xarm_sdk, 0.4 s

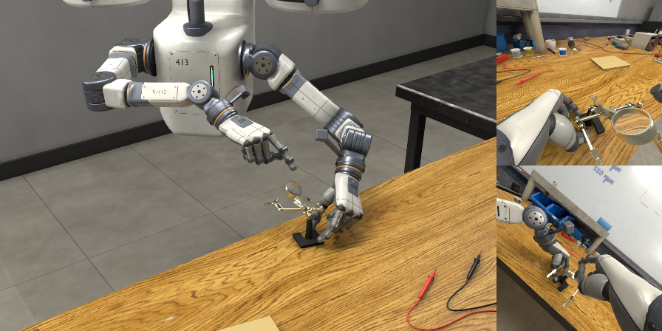R 442 248 130, 19 34 -92, 49 78 39, 0, tips 33 78 94, 28 109 122, 5 41 64, -10 38 59, -22 37 55. L 496 364 20, 30 -55 -78, -89 -46 -1, 19, tips 16 -24 124, 14 -70 125, 6 -45 63, -10 -42 56, -22 -42 51. Camera 1614 424 761, -87 -16 -46, -18 98 -2
right.set_servo_cartesian([441.7, 247.5, 130.4, 157.0, -1.1, 148.3])
right.set_gripper_position(0)
right.move_thumb(33.1, 78.0, 94.4)
right.move_index(28.5, 109.4, 121.7)
right.move_middle(5.4, 40.6, 63.7)
right.move_ring(-10.2, 38.0, 58.6)
right.move_little(-22.2, 37.3, 54.5)
left.set_servo_cartesian([496.1, 363.9, 20.1, -179.2, -38.7, -62.9])
left.set_gripper_position(165)
left.move_thumb(15.6, -23.8, 123.9)
left.move_index(14.4, -70.0, 124.8)
left.move_middle(6.2, -44.8, 62.7)
left.move_ring(-10.0, -42.0, 56.2)
left.move_little(-21.9, -41.9, 50.8)

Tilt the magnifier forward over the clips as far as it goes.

right.set_servo_cartesian([441.4, 242.3, 137.9, 157.3, -1.2, 147.6])
right.move_thumb(33.5, 78.8, 94.5)
right.move_index(28.4, 109.5, 121.7)
right.move_middle(5.4, 40.7, 63.6)
right.move_ring(-10.3, 38.1, 58.6)
right.move_little(-21.6, 37.6, 54.8)
left.set_servo_cartesian([495.5, 371.4, 15.0, -180.2, -38.4, -62.4])
left.set_gripper_position(34)
left.move_thumb(17.5, -50.2, 115.1)
left.move_index(18.6, -43.8, 115.8)
left.move_middle(6.2, -44.8, 62.6)
left.move_ring(-10.5, -41.5, 56.9)
left.move_little(-21.6, -41.9, 50.7)
